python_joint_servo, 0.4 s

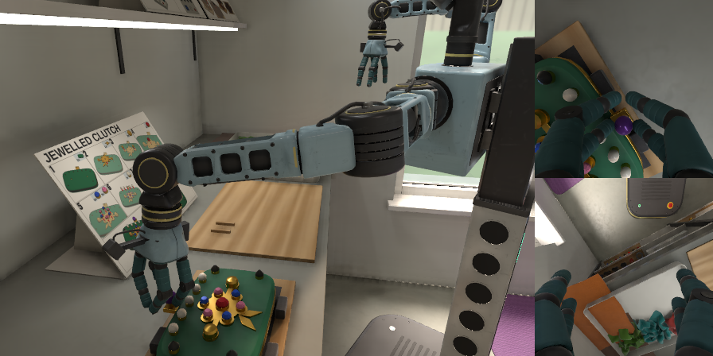R joints -1 141 24 114 -36 85 123, 365 -247 327, 0 0 -100, 0 100 0, 112, tips 19 -66 131, 19 66 131, -19 66 131, -19 -66 131. L joints 85 103 -94 72 -93 77 -33, 278 723 71, 0 14 -99, 100 -5 -1, 3, tips 19 9 131, 19 -10 131, -19 -19 131, -19 18 131. Torso joints 626. Base. Camera -167 1001 476, 58 -73 -36, -78 -62 0
right.servo_j([-0.014, 2.454, 0.415, 1.990, -0.628, 1.478, 2.147])
right.gripper.move(0.112)
right.move_thumb(0.019, -0.066, 0.131)
right.move_index(0.019, 0.066, 0.131)
right.move_middle(-0.019, 0.066, 0.131)
right.move_ring(-0.019, -0.066, 0.131)
left.servo_j([1.477, 1.800, -1.649, 1.255, -1.620, 1.341, -0.575])
left.gripper.move(0.003)
left.move_thumb(0.019, 0.009, 0.131)
left.move_index(0.019, -0.010, 0.131)
left.move_middle(-0.019, -0.019, 0.131)
left.move_ring(-0.019, 0.018, 0.131)
torso.move(0.626)
base.move(0.000, 0.000, 0.000)

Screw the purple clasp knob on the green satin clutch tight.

left.servo_j([1.464, 1.818, -1.642, 1.265, -1.565, 1.290, -1.074])
left.gripper.move(0.000)
left.move_thumb(0.019, 0.004, 0.131)
left.move_index(0.019, -0.004, 0.129)
left.move_middle(-0.019, -0.015, 0.130)
left.move_ring(-0.019, 0.013, 0.129)
